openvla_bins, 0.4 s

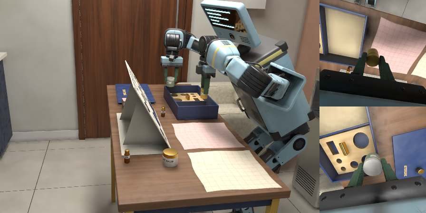R 58 -146 1711, -5 94 35, -98 2 -18, 42. L 203 -74 1437, -4 94 35, 18 35 -92, 31. Base. Camera 589, 4 -94 -35

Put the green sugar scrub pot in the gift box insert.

144 131 150 128 128 128 75 128 128 128 128 128 128 58 128 128 128
